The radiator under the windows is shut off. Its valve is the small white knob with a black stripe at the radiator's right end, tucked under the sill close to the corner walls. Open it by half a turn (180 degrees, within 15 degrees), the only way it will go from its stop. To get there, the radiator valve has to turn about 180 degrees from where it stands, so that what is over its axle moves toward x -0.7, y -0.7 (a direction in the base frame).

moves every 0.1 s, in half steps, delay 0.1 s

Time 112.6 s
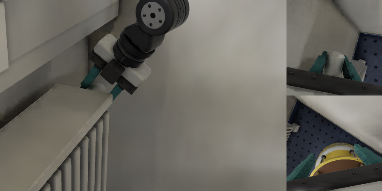C525 R587562428501600499587500548110e596406419 L477596437451582529580556477041e526454403

L500496500501500502490
L498496501502500509500
L494494502506500519500
L494492502509500529500
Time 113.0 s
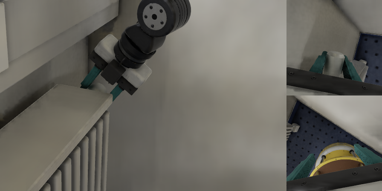C525 R587562427501600499587499548110e596406419 L477596437449580530578558477042e527455403

L493490504510500536500
L493490504510500536500
L493490504510500536500
L493490504510500536500e532566515
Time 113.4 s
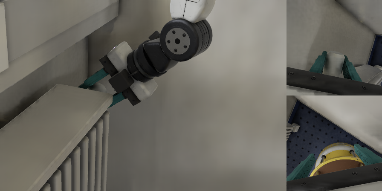C525 R587562428501600499587499548110e596406419 L475594438431563535561577482041e534464409

L494490502510500536500e529570509
L495488504512500538500
L495488504512500538500
L495488504510500536500
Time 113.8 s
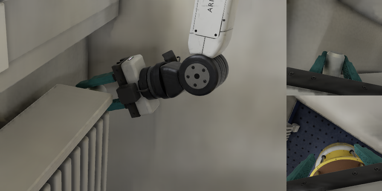C525 R587562428501600499587499548110e596406419 L474592438416538539537592489041e542479412

L497488503510500536500
L497488503512502538500
L497488503510502536500
L498490501509500529500
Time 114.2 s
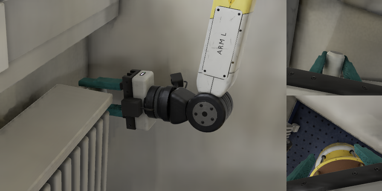C525 R587562428501600499587500548110e596406419 L474590438409510541510600497041e548496409

L498490501506500522528
L498494501503502513500
hold
L499496498500500500500
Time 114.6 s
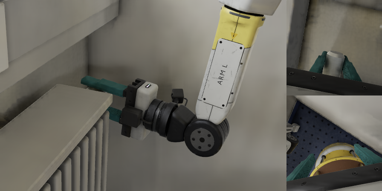C525 R587562428501600499587500548110e596406419 L474589438409492541492600502042e552508405

L502500496
L502500499
hold
hold
L526500488500500497540
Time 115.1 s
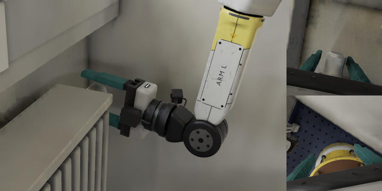C525 R587562428501600499587500548110e596406419 L473589438409492541492600502069e551508405

L553500475498500494500
L572494464495500486500
L585486455494500478500e509434537
L585470452492500473500
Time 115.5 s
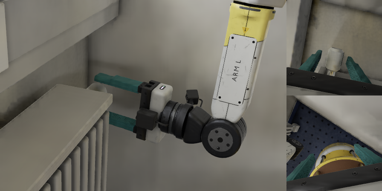C525 R587562428501600499587500548110e596406419 L486588432409501542501600500073e554498411

L577460451492500470500
L562460462492500473500
L544466472493500480500
L524478485496498490500
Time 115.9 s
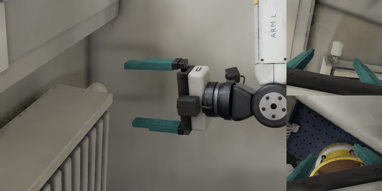C525 R587562428501600499587500548110e596406419 L500582423411521541521598494109e554482417

hold
L500498500500500500500
L499498498
hold
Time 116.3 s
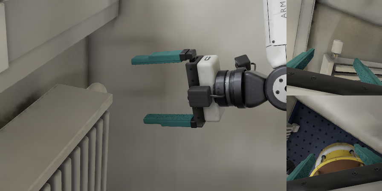C525 R587562428501600499587500548110e596406419 L503579422412526540525596492109e554477418

hold
hold
hold
hold
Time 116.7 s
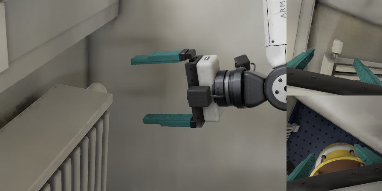C525 R587562428501600499587500548110e596406419 L503579422412526540525596492109e554477418

hold
hold
hold
hold
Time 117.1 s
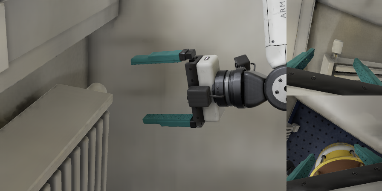C525 R587562428501600499587500548110e596406419 L503579422412526540525596492109e554477418

done
